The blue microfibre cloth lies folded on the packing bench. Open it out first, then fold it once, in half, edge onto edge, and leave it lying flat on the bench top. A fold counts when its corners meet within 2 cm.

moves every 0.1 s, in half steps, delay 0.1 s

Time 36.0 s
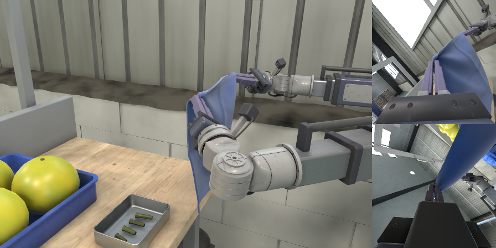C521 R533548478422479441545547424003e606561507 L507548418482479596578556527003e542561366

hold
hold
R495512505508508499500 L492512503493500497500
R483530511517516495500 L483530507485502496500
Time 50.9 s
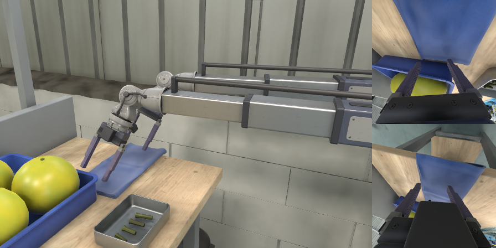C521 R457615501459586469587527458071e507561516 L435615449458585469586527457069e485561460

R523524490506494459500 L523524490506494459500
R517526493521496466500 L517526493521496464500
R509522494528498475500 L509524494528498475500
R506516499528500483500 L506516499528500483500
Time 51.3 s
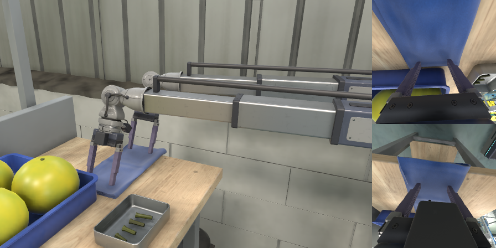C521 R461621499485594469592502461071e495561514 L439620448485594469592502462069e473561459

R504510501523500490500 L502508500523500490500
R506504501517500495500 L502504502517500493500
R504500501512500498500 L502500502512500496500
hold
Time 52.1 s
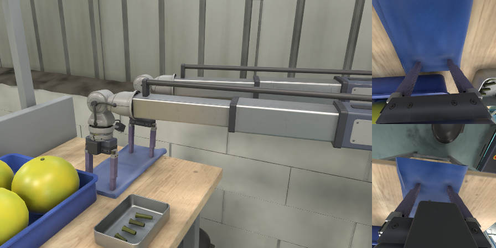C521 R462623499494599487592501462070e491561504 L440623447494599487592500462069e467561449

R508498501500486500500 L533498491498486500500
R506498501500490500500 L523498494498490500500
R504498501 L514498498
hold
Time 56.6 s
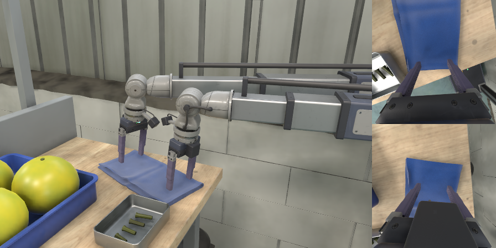C521 R456616482487599508568503573070e490554477 L497616443489599510568500573069e528554431

R502438500e500452500 L502436500e502452498
R500438500e498452500 L502436500e502452498
R502436500e498452500 L502436500e502452498
R502438500e500452500 L502438502e500452500
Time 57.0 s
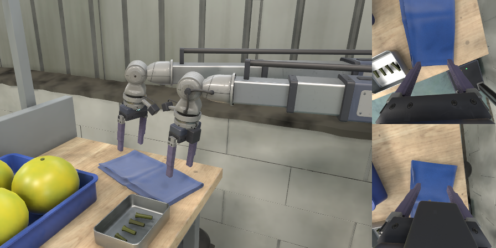C521 R456606482486599509568503573070e490544477 L497606443489599510568500573069e528544431

R502438500e500452500 L502438502e500452500
R502444502e496452503 L502444500e498452500
R502458502e494460503 L502458500e498460500
hold
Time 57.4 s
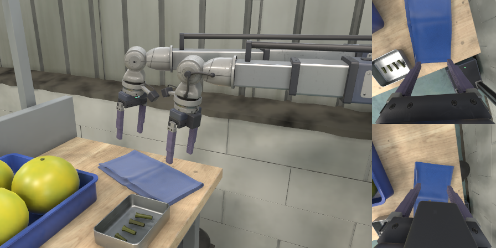C521 R456596481486599508568503573070e490534477 L497596443489599510568500573069e528534431

L502494502
hold
hold
hold
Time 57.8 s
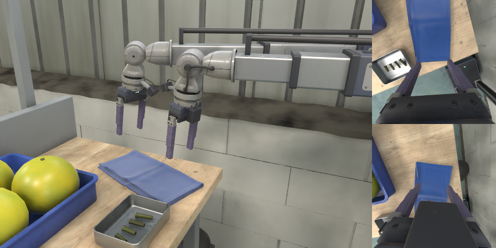C521 R456594482487599508568503573070e490531477 L497594443489599510568500573069e528531431

R502496500
hold
hold
hold
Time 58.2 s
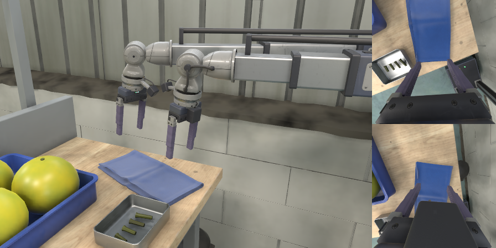C521 R456594482487599508568503573070e490531477 L497594443489599510568500573069e528531431

hold
hold
hold
hold
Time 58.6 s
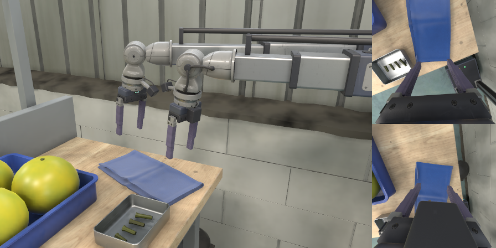C521 R456594481487599508568503573070e490531477 L497594443489599510568500573069e528531431

done
